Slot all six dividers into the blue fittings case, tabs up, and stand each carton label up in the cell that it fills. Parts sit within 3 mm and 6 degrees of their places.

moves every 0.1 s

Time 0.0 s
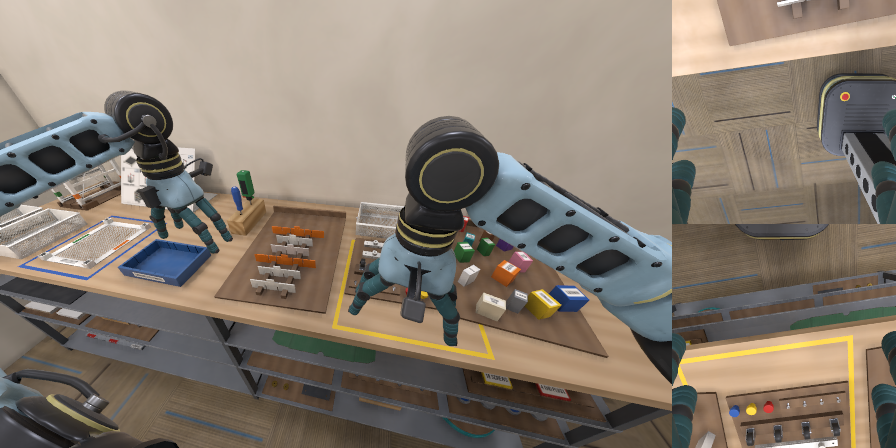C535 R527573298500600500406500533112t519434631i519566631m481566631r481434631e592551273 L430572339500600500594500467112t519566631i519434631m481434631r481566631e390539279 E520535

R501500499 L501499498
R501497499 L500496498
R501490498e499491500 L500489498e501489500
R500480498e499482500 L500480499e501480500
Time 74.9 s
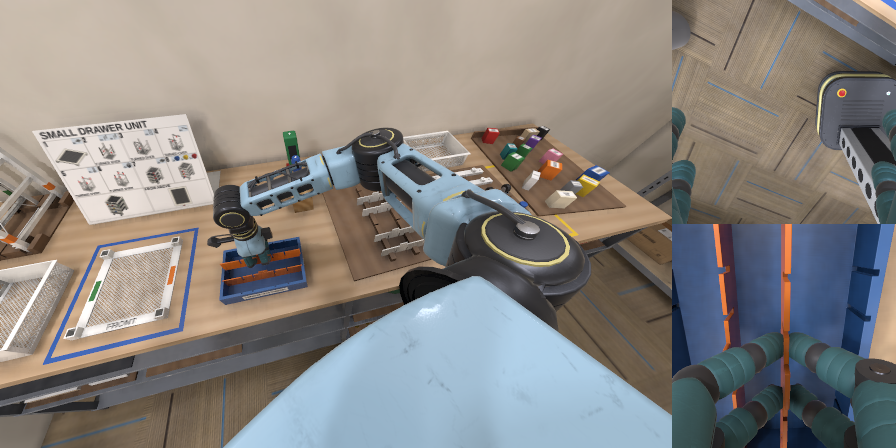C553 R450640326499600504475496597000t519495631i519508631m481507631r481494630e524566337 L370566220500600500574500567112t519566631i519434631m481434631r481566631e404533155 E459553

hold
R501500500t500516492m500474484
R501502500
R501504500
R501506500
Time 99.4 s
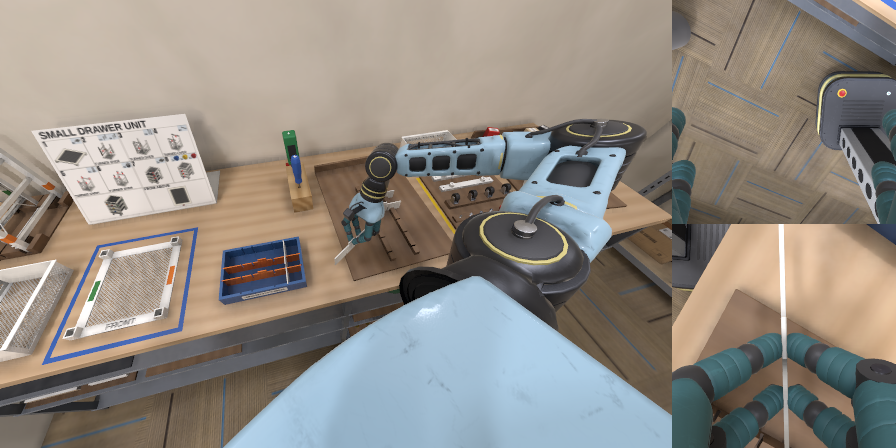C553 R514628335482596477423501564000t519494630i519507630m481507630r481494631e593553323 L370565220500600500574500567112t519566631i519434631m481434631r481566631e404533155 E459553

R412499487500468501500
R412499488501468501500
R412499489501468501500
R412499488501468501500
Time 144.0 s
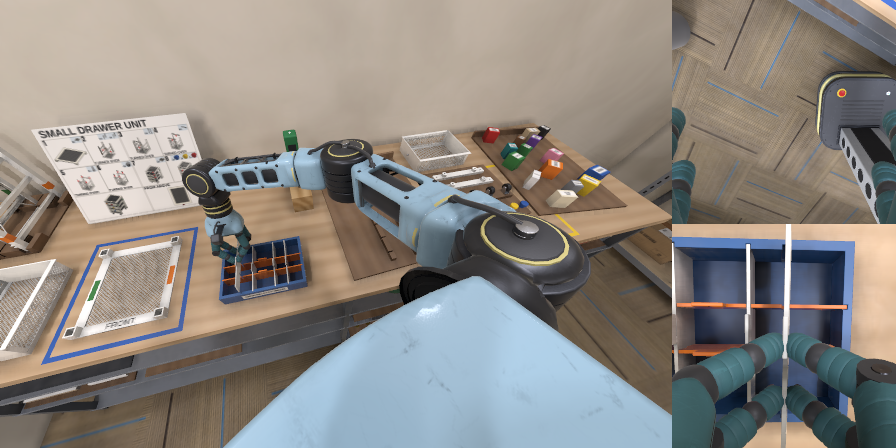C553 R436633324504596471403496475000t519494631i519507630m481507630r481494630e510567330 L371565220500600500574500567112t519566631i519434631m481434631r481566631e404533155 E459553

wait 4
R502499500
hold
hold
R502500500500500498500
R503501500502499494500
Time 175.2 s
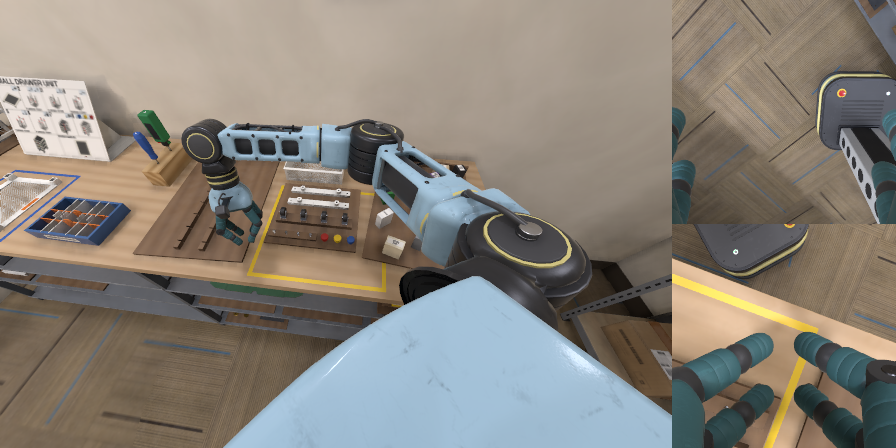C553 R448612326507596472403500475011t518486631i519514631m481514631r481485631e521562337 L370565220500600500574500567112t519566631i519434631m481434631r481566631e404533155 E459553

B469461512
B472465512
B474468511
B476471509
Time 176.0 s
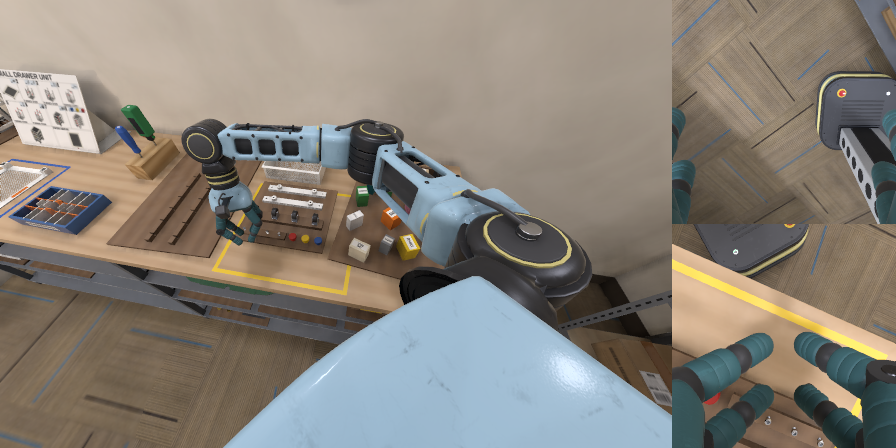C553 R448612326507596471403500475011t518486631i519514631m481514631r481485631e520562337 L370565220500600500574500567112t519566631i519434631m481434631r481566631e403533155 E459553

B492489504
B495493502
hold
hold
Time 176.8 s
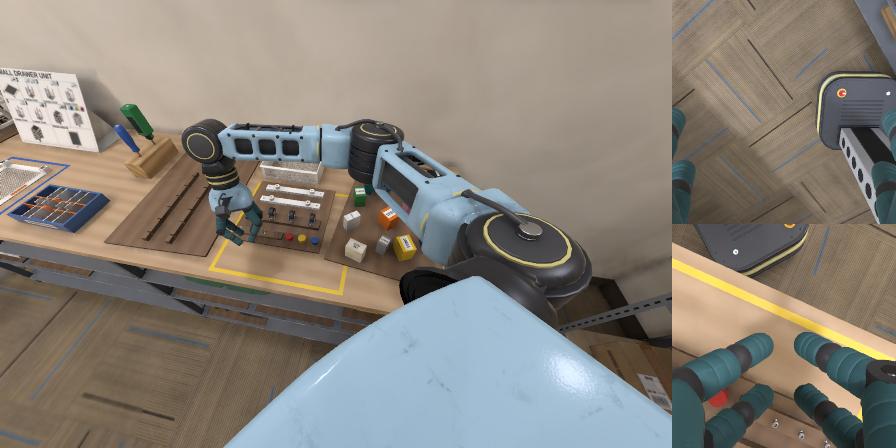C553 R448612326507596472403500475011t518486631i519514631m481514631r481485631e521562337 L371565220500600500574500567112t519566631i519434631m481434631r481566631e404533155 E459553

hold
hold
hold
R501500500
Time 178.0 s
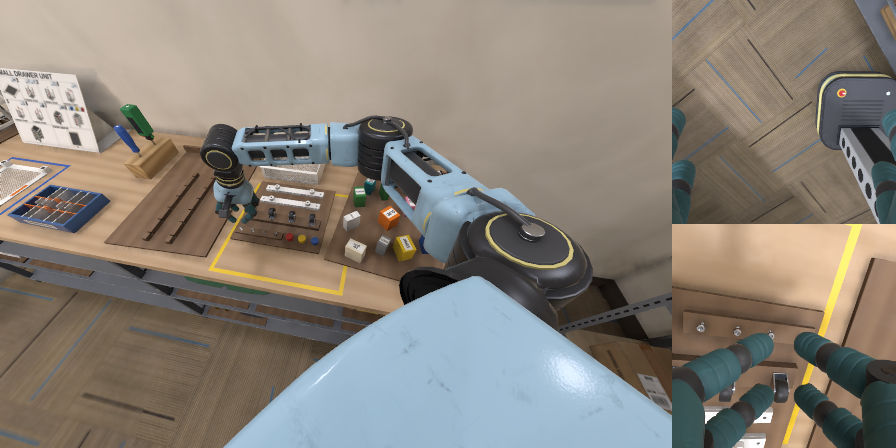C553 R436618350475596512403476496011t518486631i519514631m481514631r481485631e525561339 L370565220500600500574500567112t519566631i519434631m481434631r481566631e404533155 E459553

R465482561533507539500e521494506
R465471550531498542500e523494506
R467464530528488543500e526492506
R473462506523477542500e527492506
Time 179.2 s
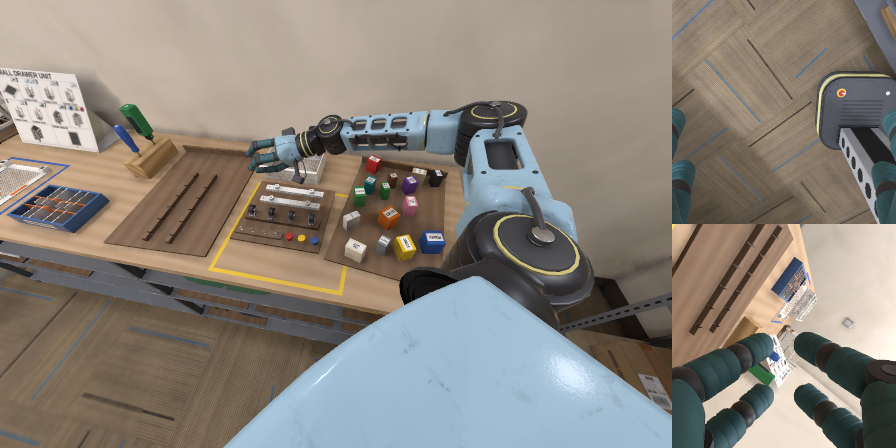C553 R455595372408540499468424443011t518486631i519514631m481514631r481485631e568554338 L370565220500600500574500567112t519566631i519434631m481434631r481566631e404533155 E459553

R648552526492499455500e560496469
R656553525490508450500
R661546521489515449500
R659537515490521450500
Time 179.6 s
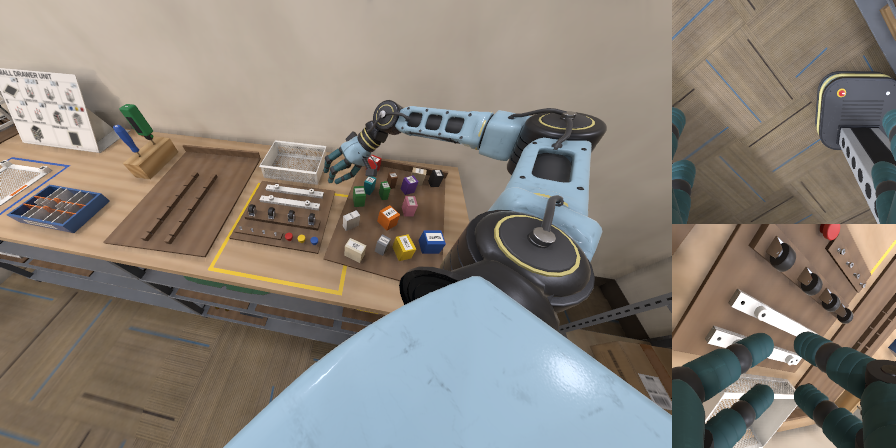C553 R507613380442581499427448455011t518486631i519514631m481514631r481485631e588553327 L370565220500600500574500567112t519566631i519434631m481434631r481566631e404533155 E459553

R651525507491524453500
R636515500492526458500
R616506496493524464500
R593501493495521471500
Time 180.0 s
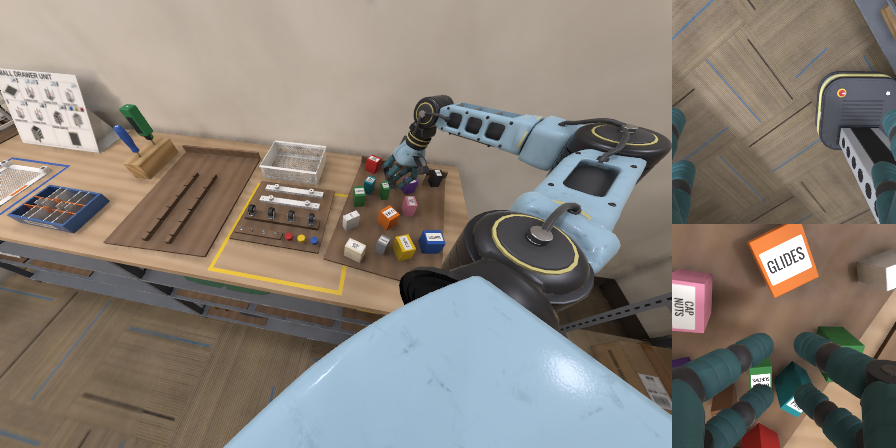C553 R548619382480598502404480480011t518486631i519514631m481514631r481485631e598552316 L370565220500600500574500567112t519566631i519434631m481434631r481566631e404532155 E459553

R567498492496516478500
R541497494498510486500
R520498496499505492500
hold
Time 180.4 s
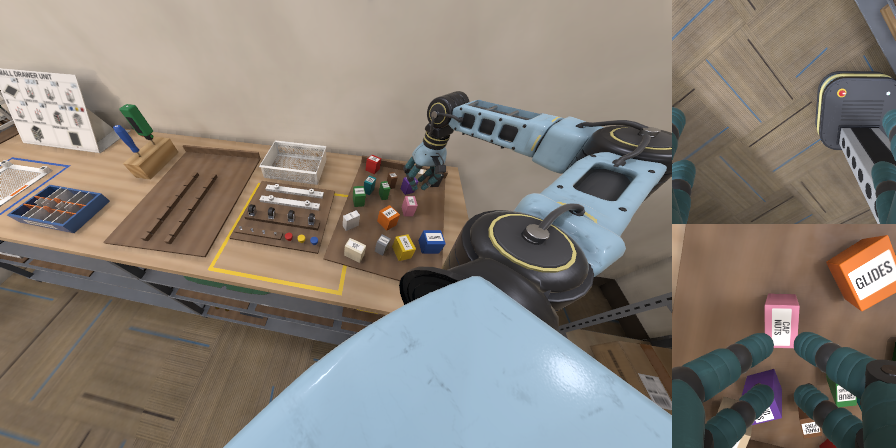C553 R566618380499600500400499495011t518486631i519514631m481514631r481485631e601551312 L370565220500600500574500567112t519566631i519434631m481434631r481566631e404532155 E459553

hold
hold
hold
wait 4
R500508498500501500500t500492500i500508500m500507500r500493500
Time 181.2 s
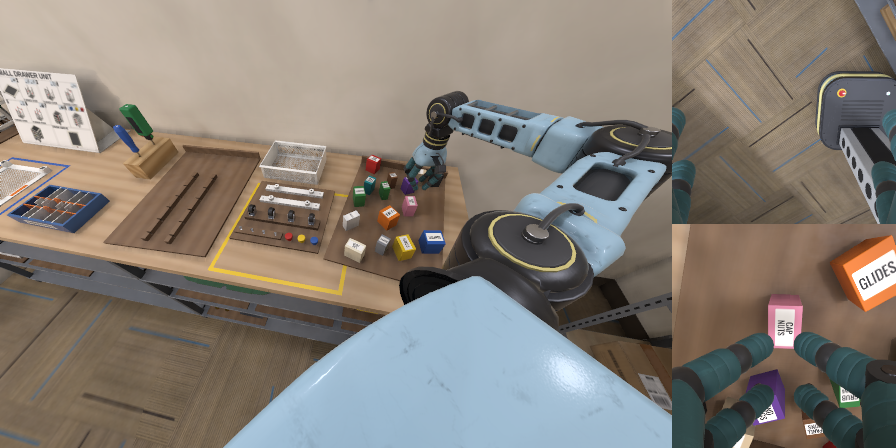C553 R567618380500600500400500495011t518486631i519514631m481514631r481485631e601551312 L370565220500600500574500567112t519566631i519434631m481434631r481566631e404532155 E459553

R500517498500502500500t500484500i500516500m500515500r500485500
R499527499500503500500
R499533499500503501500
R499536499
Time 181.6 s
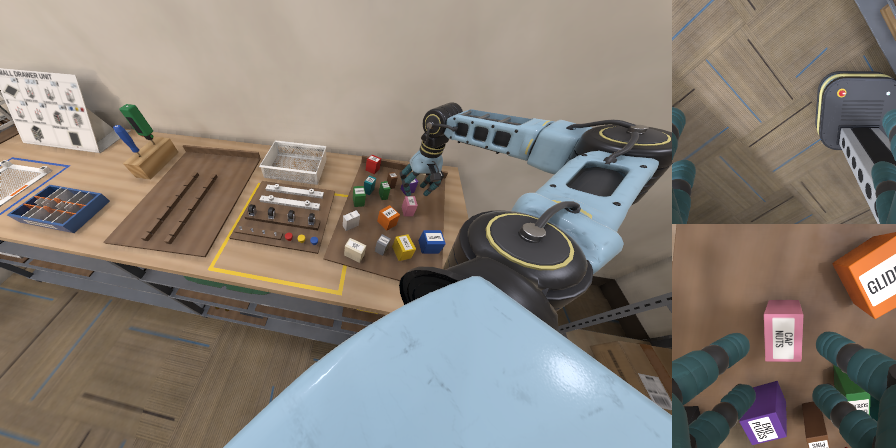C553 R566626380500600500400500498040t518471631i519528632m481527631r481472632e600551314 L370565220500600500574500567112t519566631i519434631m481434631r481566631e404532155 E459553

R501537499500502500500m500502500
R501532499
R501525499
R500515498
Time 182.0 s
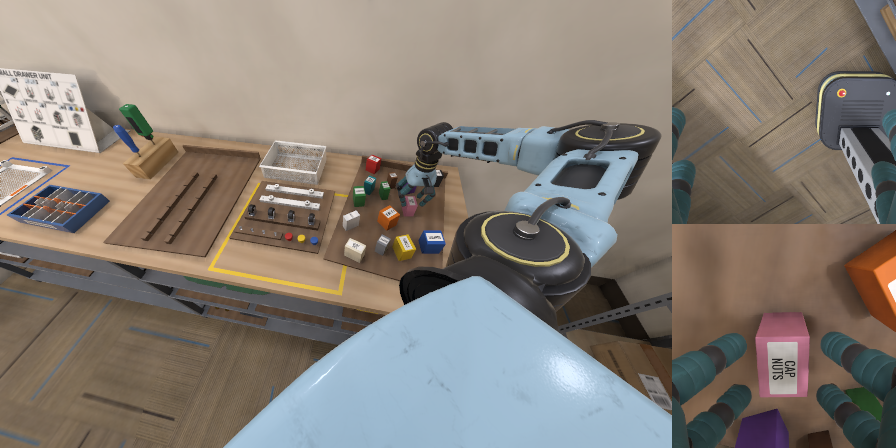C553 R566638379500600499400500499043t518470631i519530632m481529631r481471632e598552317 L370565220500600500574500567112t519566631i519434631m481434631r481566631e404532155 E459553

hold
hold
hold
hold
Rt500506500i500494500m500495500r500506500
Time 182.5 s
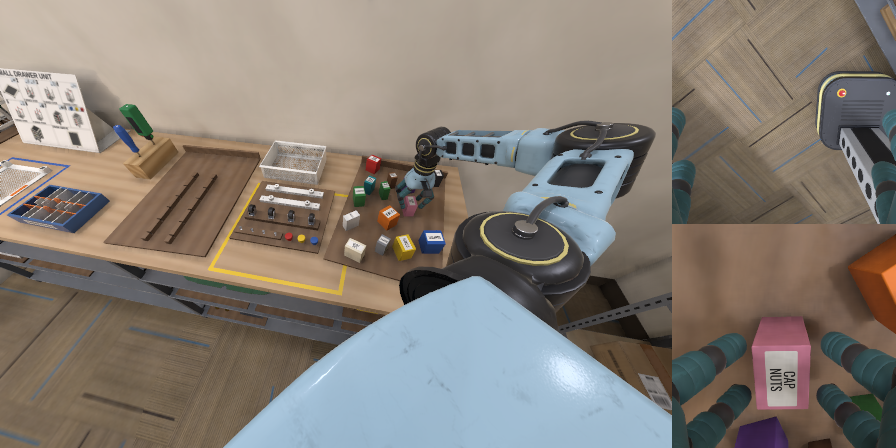C553 R566639379500600500400500499043t518470631i519530632m481529631r481471632e597552318 L370565220500600500574500567112t519566631i519434631m481434631r481566631e404532155 E459553

hold
Ri500494500m500495500r500506500
Rt500506500i500494500m500495500r500506500
Rt500506500i500494500m500495500r500506500
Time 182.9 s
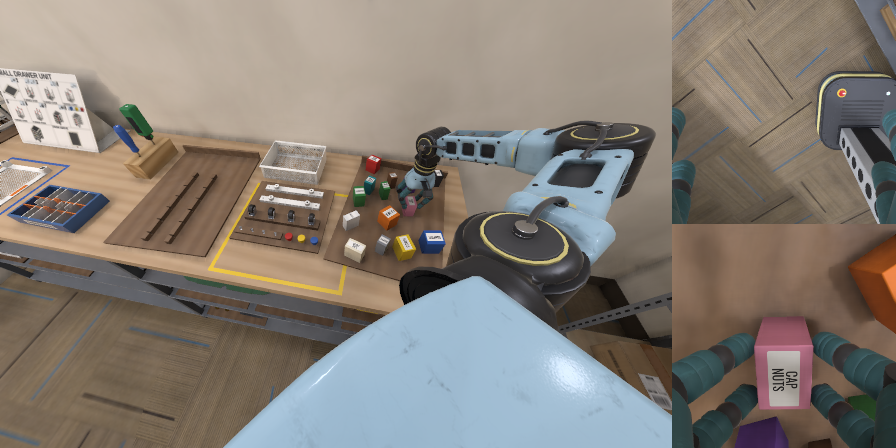C553 R566639379500600500400500499030t518477632i519524632m481524631r481477632e597552317 L370565220500600500574500567112t519566631i519434631m481434631r481566631e404532155 E459553

Rt500501500i500499500m500498500r500501500
Rt500506497i500489496m500490497r500510496
Rt500512495i500480492m500481493r500519492
R500493499t500517494i500473489m500474490r500526489
R500481499t500516494m500475490
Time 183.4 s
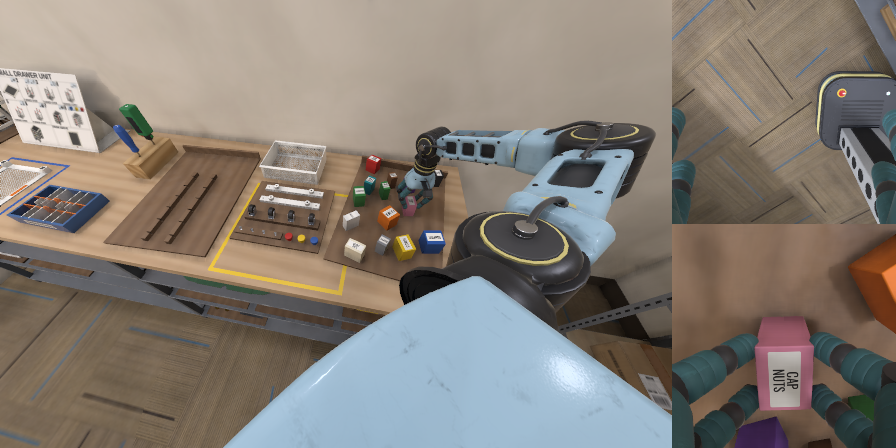C553 R566639379500600500400500499027t518479631i519522631m481522631r481479631e597552317 L370565220500600500574500567112t519566631i519434631m481434631r481566631e404532155 E459553

R494464498500497500500r500524490e508500490 Le500499500
R484448495500493501500
R467446490500486501500
R448455485500478500500
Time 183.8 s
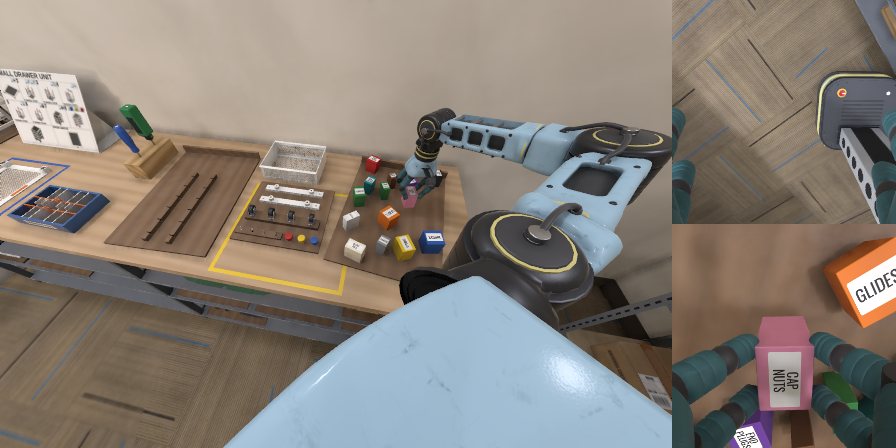C553 R561625378499600500400499492027t518479630i519522631m481522631r481479631e600552314 L370565220500600500574500567112t519566631i519434631m481434631r481566631e403532155 E459553

R433470481500471500500
R424484479499467500500
R421493477499465500500
R420497477499465500500
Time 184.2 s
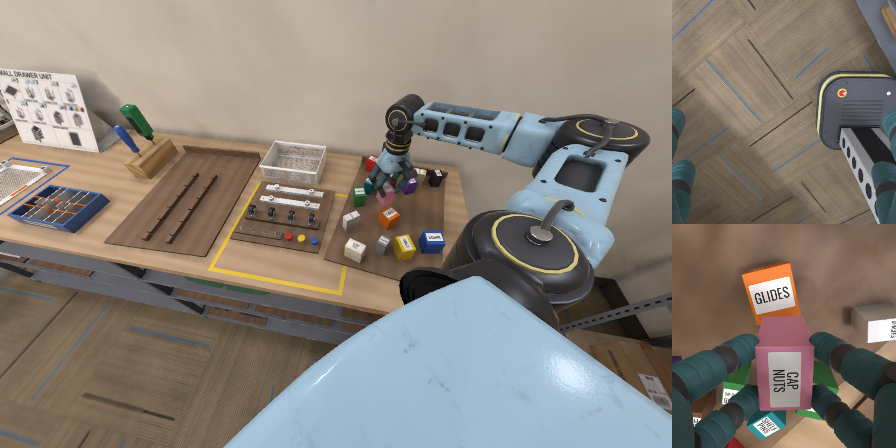C553 R538618372500600500409500458027t518479630i519522631m481522631r481479631e594552321 L370565220500600500574500567112t519566631i519434631m481434631r481566631e404532155 E459553

R420498476500465500500
R420499476500465501500
R420500476500465501500e448502534
R420499477500466501500e443500531
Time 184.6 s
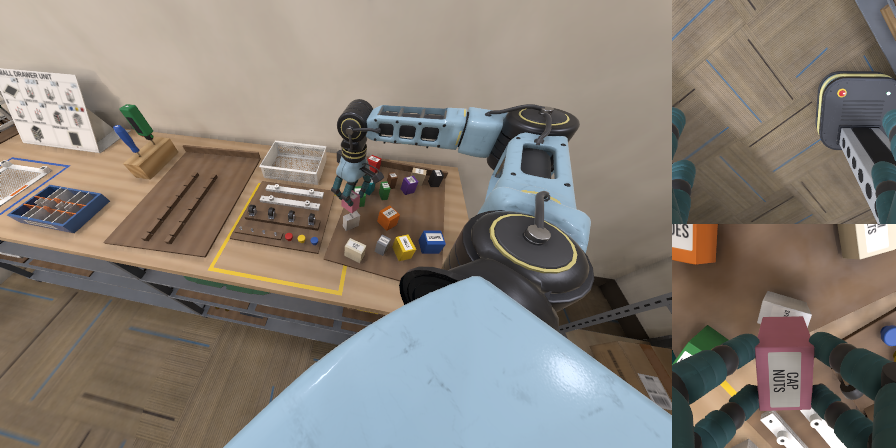C553 R514617365501600500430500428027t518479630i519522631m481522631r481479631e579553333 L370565220500600500574500567112t519566631i519434631m481434631r481566631e404532155 E459553

R422499478500466501500
R424499478500467501500
R433499480500471501500
R447500484500477501500
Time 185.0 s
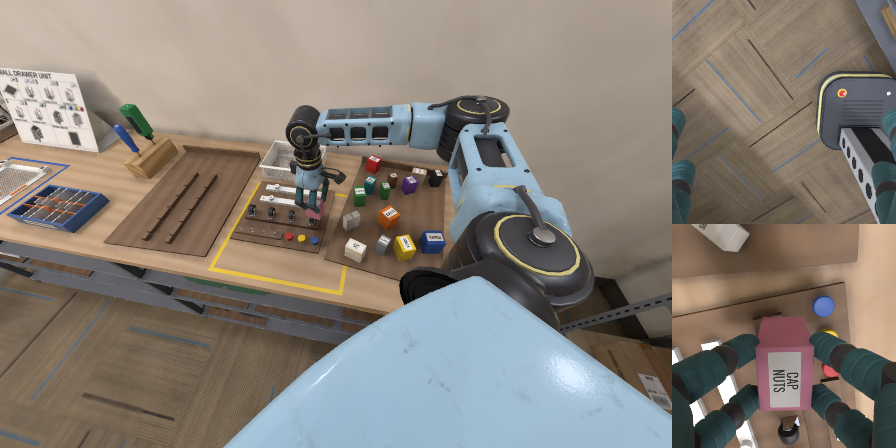C553 R485617357501600499467500406027t518479630i519522631m481522631r481479631e559553341 L370565220500600500574500567112t519566631i519434631m481434631r481566631e404532155 E459553

R466500489500485501500
R483500495500492501500
R495499498
hold
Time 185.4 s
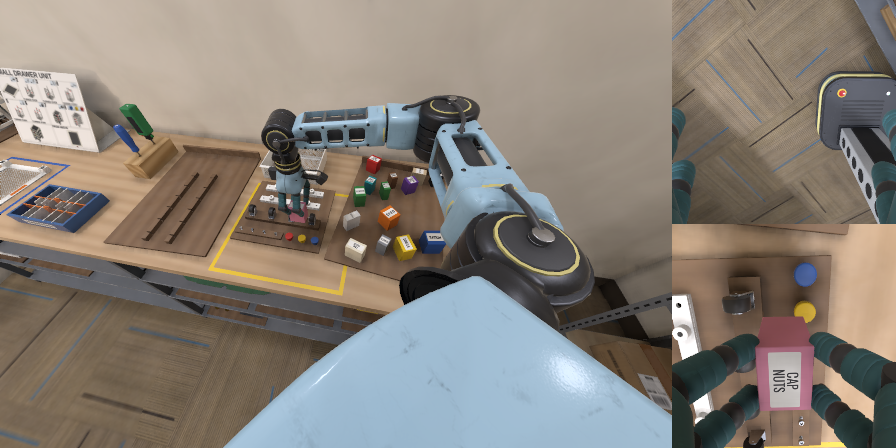C553 R476617354501600499480500402027t518479630i519522631m481522631r481479631e551554342 L370565220500600500574500567112t519566631i519434631m481434631r481566631e404533155 E459553

hold
hold
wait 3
R502500501
hold
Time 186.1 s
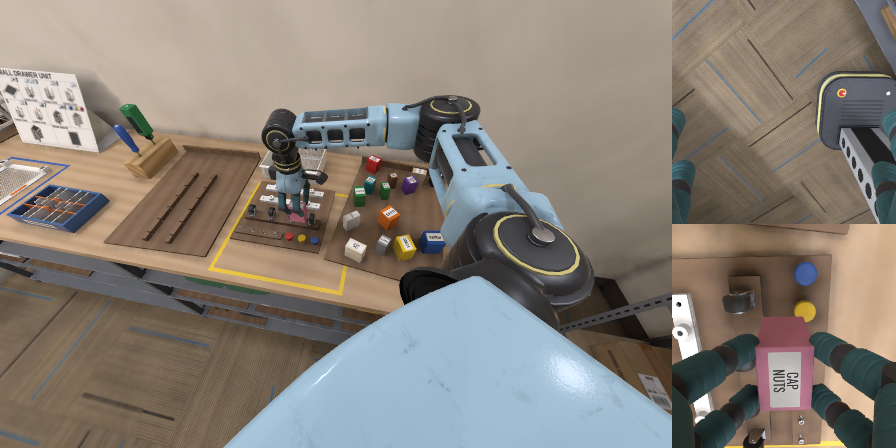C553 R476617354501600499480499402027t518479630i519522631m481522631r481479631e551554342 L370565220500600500574500567112t519566631i519434631m481434631r481566631e404533155 E459553

hold
hold
hold
B501501500
B504503500
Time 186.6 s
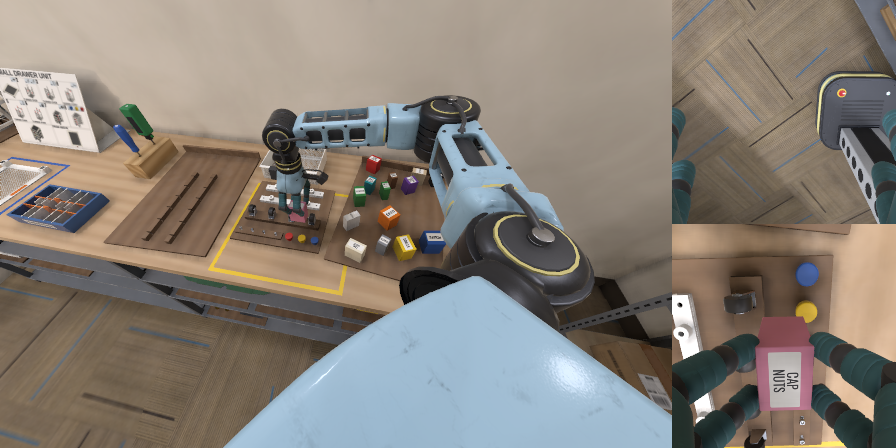C553 R476618354500600499480499402027t518479630i519522631m481522631r481479631e551554342 L370565220500600500574500567112t519566631i519434631m481434631r481566631e404533155 E459553

B508507500
B513510500
B518514500
Rt500514495i500474489m500475489 B522518500
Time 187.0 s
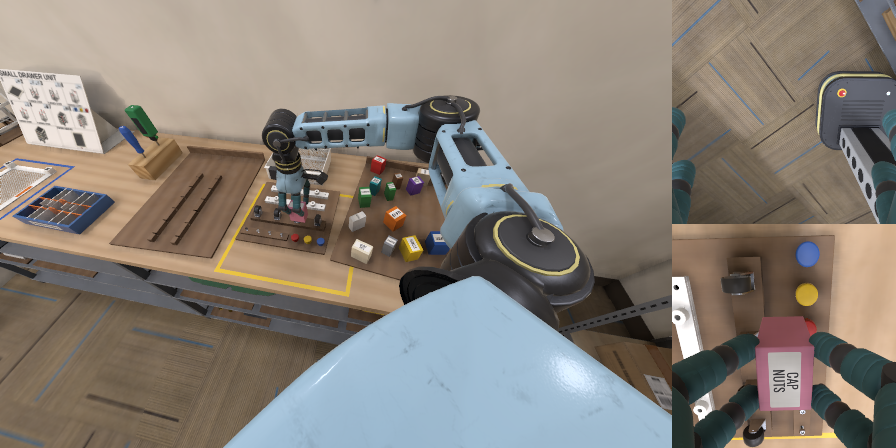C553 R476618355500600499480499402027t518479630i519522631m481522631r481479631e550554342 L370565220500600500574500567112t519566631i519434631m481434631r481566631e403532155 E458553

B526521499
B530524499
B534527500
B537530500
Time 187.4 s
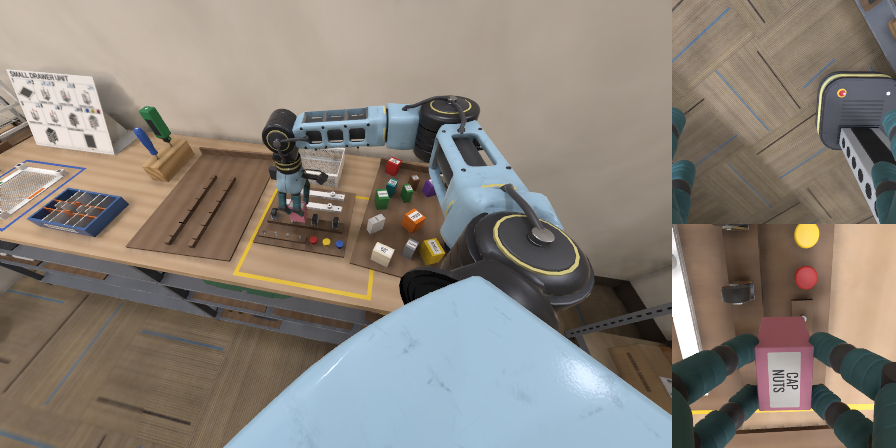C553 R476618355500600499480499402027t518479630i519522631m481522631r481479631e548554342 L370565220500600500574500567112t519566631i519434631m481434631r481566631e401532156 E459553

B540532499
R500499499 B544535499
B547537499
B549540499
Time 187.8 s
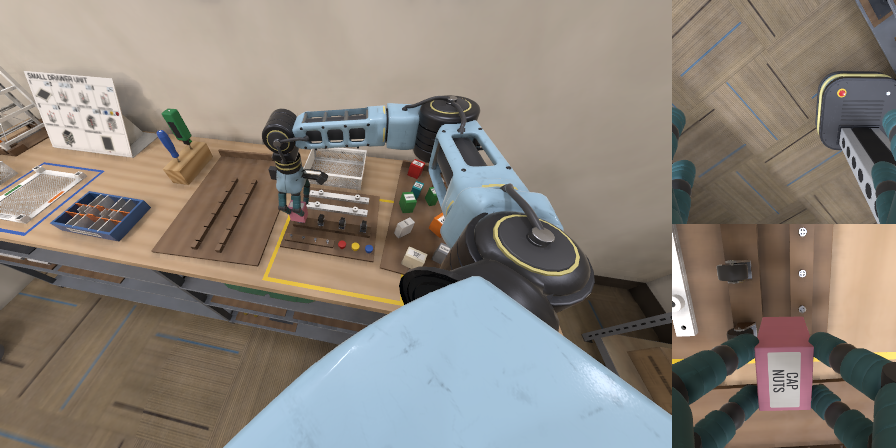C553 R476618355500600499480499402027t518479630i519522631m481522631r481479631e550554342 L370565220500600500574500567112t519566631i519434631m481434631r481566631e404532155 E458553

B551541499
B554543500
B555544500
B556545499
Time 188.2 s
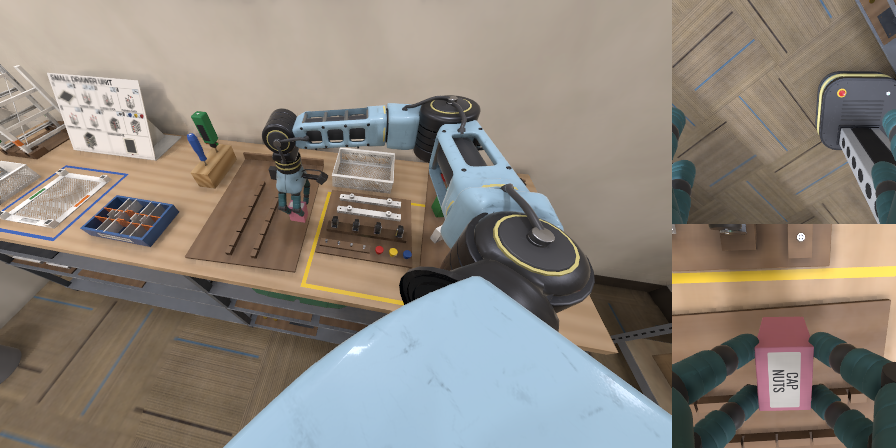C553 R476618354500600499480499402027t518479630i519522631m481522631r481479631e551554342 L370565220500600500574500567112t519566631i519434631m481434631r481566631e404532155 E459553

B558546499
B558547499
B558546499
B558546499
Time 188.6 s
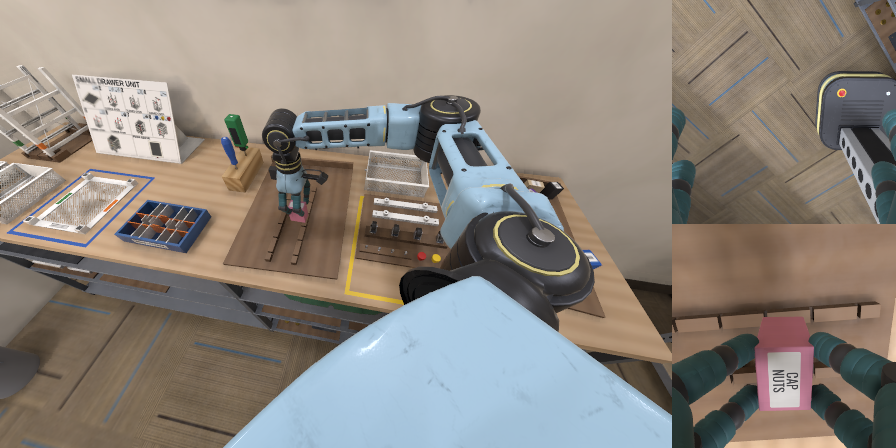C553 R476618354501600499480500402027t518479630i519522631m481522631r481479631e551554342 L370565220500600500574500567112t519566631i519434631m481434631r481566631e404532155 E459553

B558546499
B557546499
B556545499
B554543499
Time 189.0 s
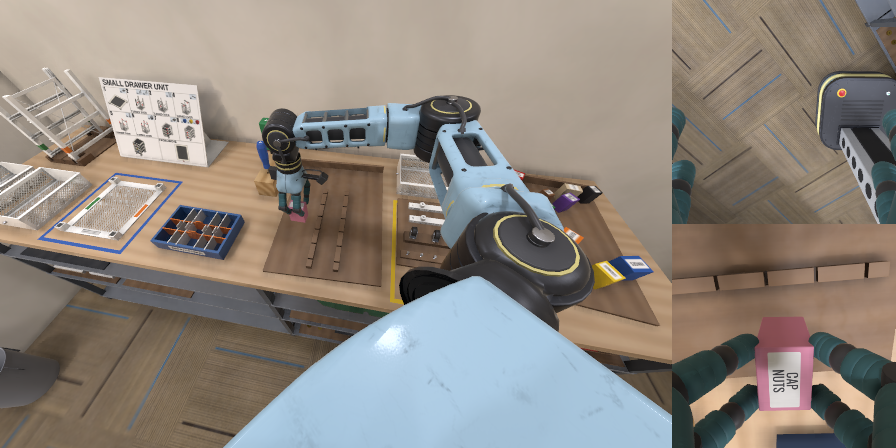C553 R476618354501600499480499402027t518479630i519522631m481522631r481479631e551554342 L370565220500600500574500567112t519566631i519434631m481434631r481566631e404533155 E459553

B552541500
B550540500
B547538499
B544536499
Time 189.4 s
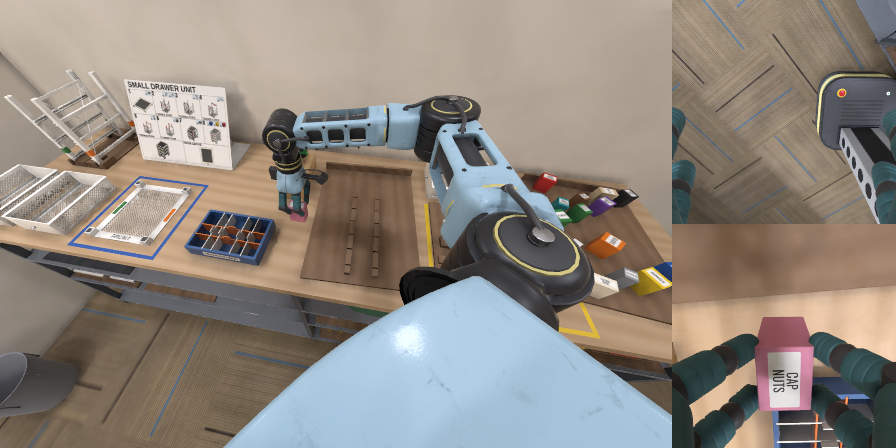C553 R476617354501600499480500402027t518479630i519522631m481522631r481479631e548554342 L371565220500600500574500567112t519566631i519434631m481434631r481566631e401533155 E459553

B542534499
B539531499
B535528500
B531525500
